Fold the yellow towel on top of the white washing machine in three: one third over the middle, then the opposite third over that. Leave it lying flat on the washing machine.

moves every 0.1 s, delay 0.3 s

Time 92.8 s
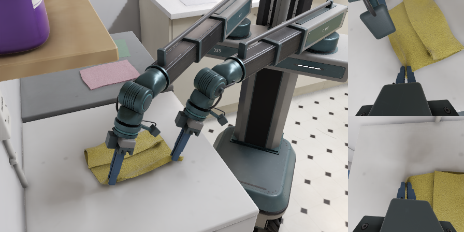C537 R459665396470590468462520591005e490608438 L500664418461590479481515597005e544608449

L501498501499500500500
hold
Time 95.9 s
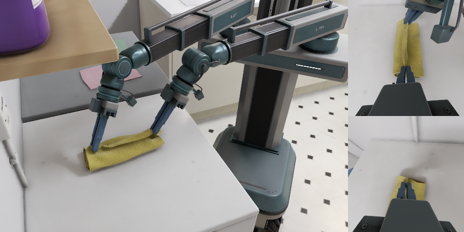C537 R443659421469581450444527578004e478608471 L484659441448581472449497586003e538608472

L500500502
hold
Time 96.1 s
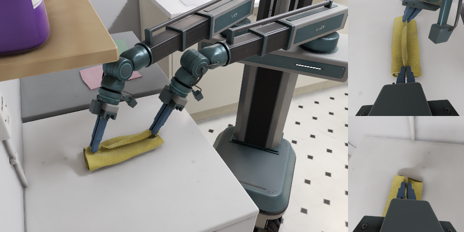C537 R443660421468583454444523580004e479608469 L484660441449583476450495586003e538608471

hold
hold
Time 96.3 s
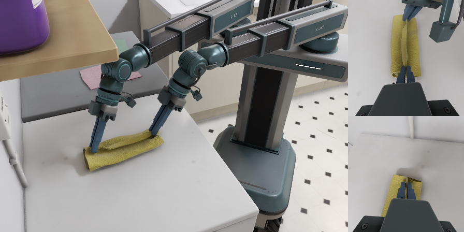C537 R442661422469584455444522580004e478608468 L484660442451584477449494586003e536608471

hold
R501498500500500501518 L501499500500500500519
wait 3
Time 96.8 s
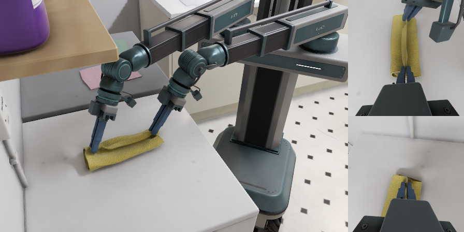C537 R442661422469584455444522580004e478608468 L484660442451584477449494586003e536608471

hold
hold
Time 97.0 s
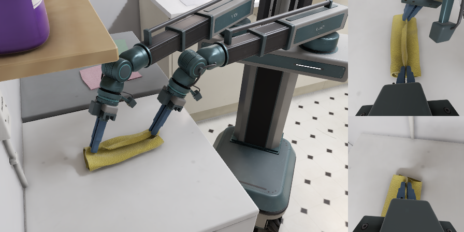C537 R442661422469584455444522580004e478608468 L484661442451584477449495586003e536608470

R501497502499500501508 L501497501500500502508
R500495503497500502500 L500495503499500503500
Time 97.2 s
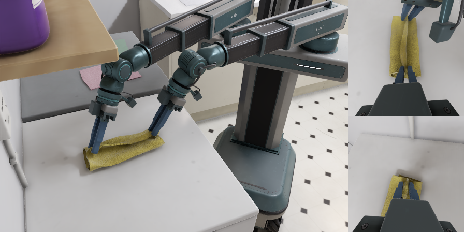C537 R442661422469584455444522580022e478608468 L484661442451584477449495586017e536608470

R498492506496500503510 L498493506498500504510
R496490509495500504500 L496491509497500506500
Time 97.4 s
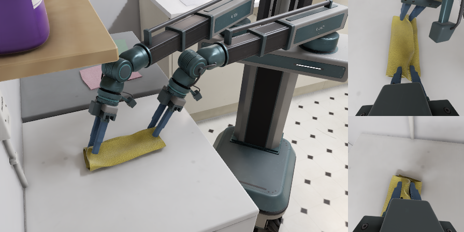C537 R442661422469584455444522580022e478608468 L484661442451584477449494586022e536608470

R494489512494500504508 L494489512497500506508
R493488514494500504500 L492489515497500506500
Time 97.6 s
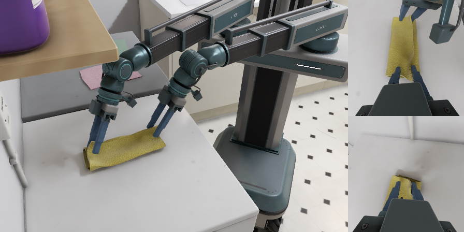C537 R442660422468583454444522580030e479608470 L484660442449583476450494586030e537608471

R494491513496500503500 L493491513498500505500
L498494506
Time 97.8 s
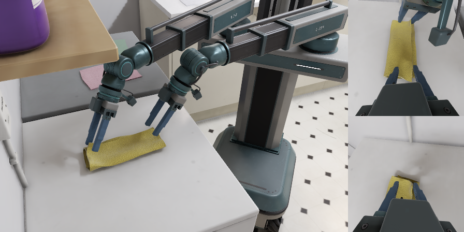C537 R441658424465579450443524579047e479608475 L482658445445579474450493586047e538608475

R500497501
hold
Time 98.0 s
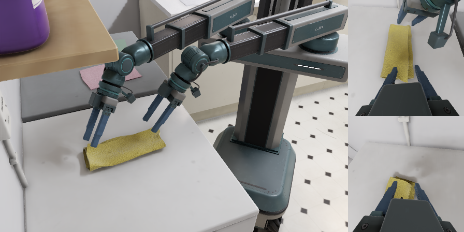C537 R439656428463576447442526578048e479608480 L480656448442577472450493586048e539608479

hold
R501495501 L501495501
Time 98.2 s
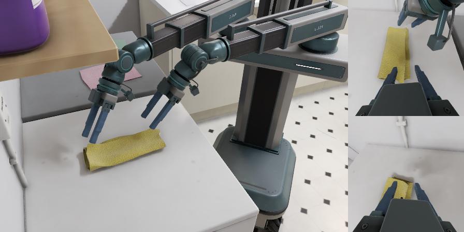C537 R438656428463576446442526577048e479608480 L480656449441576472450493586048e539608479

R501490501e500492500 L501490501e501492500
R501482500e501484500 L501482501e501484500
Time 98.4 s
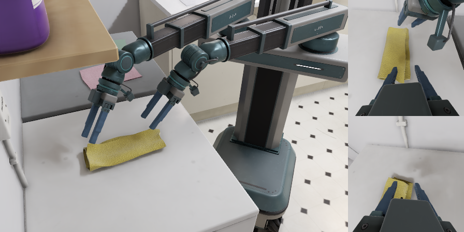C537 R438656428462576446442526577048e479608480 L480656448441576472450493586048e539608479

R501475500e501479501 L501475501e502479500
R502470501e503477503 L501470500e504477501
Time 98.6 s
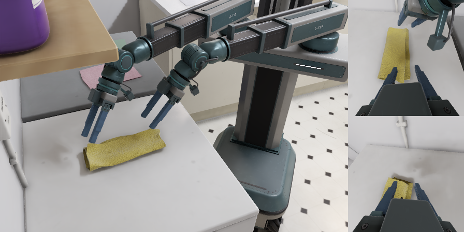C537 R438654428462576446442526577048e479606480 L480654448441576472450493586048e539606479

R502469501e503478503 L502470500e504478501
R501470500e502478502 L502471500e503478500
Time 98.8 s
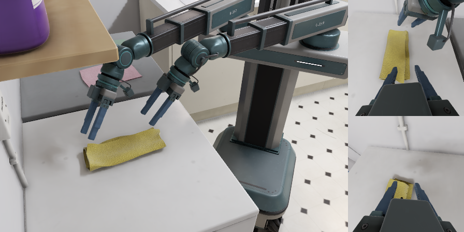C537 R438649428462576446442526577048e479602480 L480649449441576472450493586048e539602479

R501473500e500478500 L501473501e501478500
R501478501e498478498 L500478501e497478498
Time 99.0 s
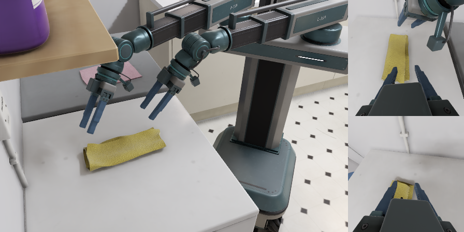C537 R438644428462575445442527577048e480597481 L480644448440575472450493586048e540597479

R501486501e498485497 L501486501e497485498
hold
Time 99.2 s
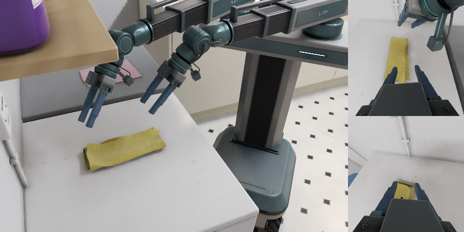C537 R438639428462574445442527577048e479592481 L480639448440575472450493586048e540592479

L501499500
hold
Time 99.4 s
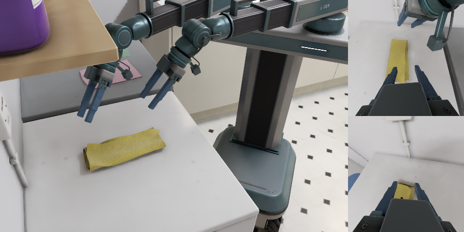C537 R438635428462576446442526577048e479588480 L480635449441576472450493586048e539588479

hold
hold
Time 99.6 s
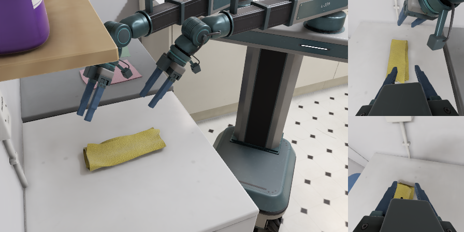C537 R438636428463576447442526577048e479588480 L480635448441576472450493586048e539588479

hold
hold
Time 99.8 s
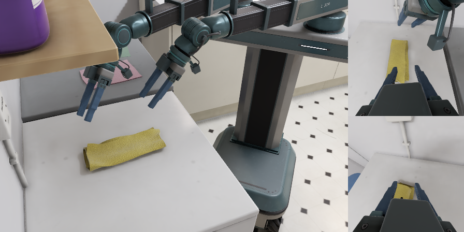C537 R438636428463576447442526577048e479588480 L480636448441576472450493586048e539588479

hold
hold
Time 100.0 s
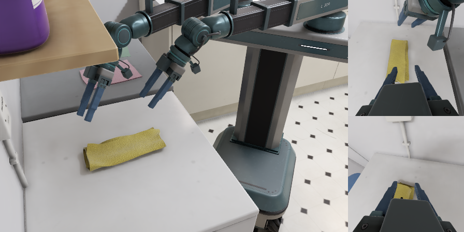C537 R438636428463576447442526577048e479588480 L480635448441576472450493586048e539588479

hold
hold
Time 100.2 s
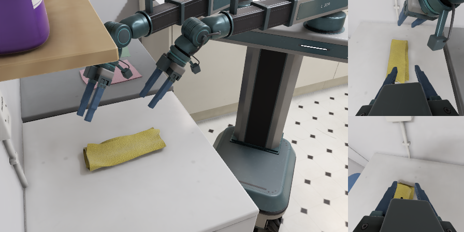C537 R438636428463576447442526577048e479588480 L480635448441576472450493586048e539588479

hold
hold
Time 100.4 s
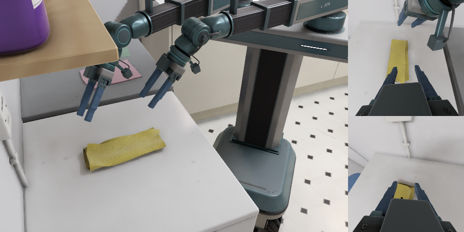C537 R438636428463576447442526577048e479588480 L480635448441576472450493586048e539588479

done
